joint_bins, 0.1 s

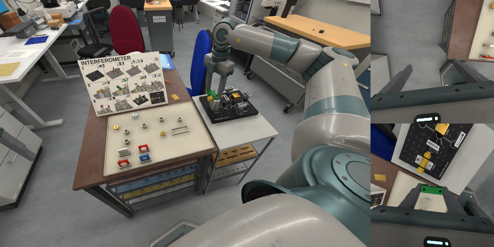R joints 87 68 -78 105 -88 99 -58, 550 -446 922, 0 0 -100, -100 -9 0, 66. L joints 84 55 -71 110 92 -104 54, 562 330 937, 0 0 -100, -1 -100 0, 128. Torso joints 613. Camera 123 -40 1337, 58 -34 -74, -50 -86 0

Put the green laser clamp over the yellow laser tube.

128 127 128 119 126 128 133 111 128 128 128 128 128 128 128 255 128
